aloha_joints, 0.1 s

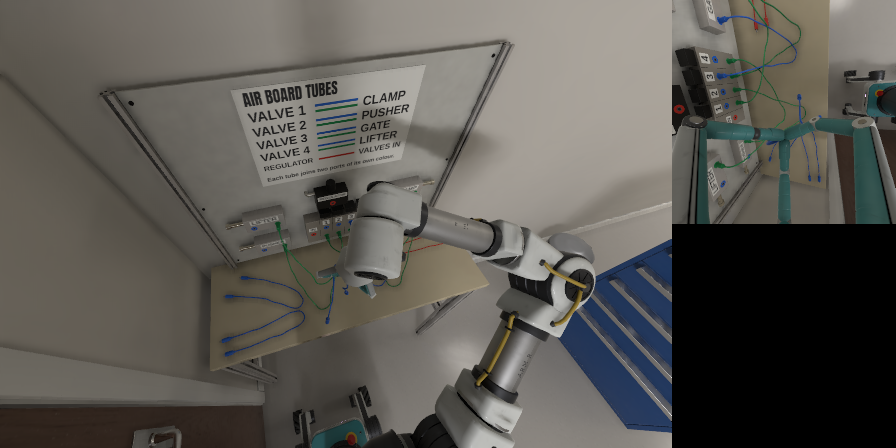R joints 146 45 -90 108 -68 101 100, 470 -129 288, 34 0 -94, -77 58 -28, 0, tips 0 -5 168, 5 3 168, -7 5 168. Torso joints 205. Base. Head -16 53. Camera 217 -28 866, 57 -17 -80, -28 -96 0
[2.550, 0.790, -1.577, 1.878, -1.182, 1.765, 1.744, 0.00, 0.000, -0.005, 0.168, 0.005, 0.003, 0.168, -0.007, 0.005, 0.168, 0.205, 0.000, 0.000, 0.000, -0.287, 0.930]

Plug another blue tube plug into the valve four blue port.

[2.547, 0.792, -1.578, 1.882, -1.184, 1.761, 1.746, 0.00, 0.000, 0.001, 0.165, -0.001, -0.001, 0.164, 0.000, 0.000, 0.164, 0.205, 0.000, 0.000, 0.000, -0.288, 0.931]
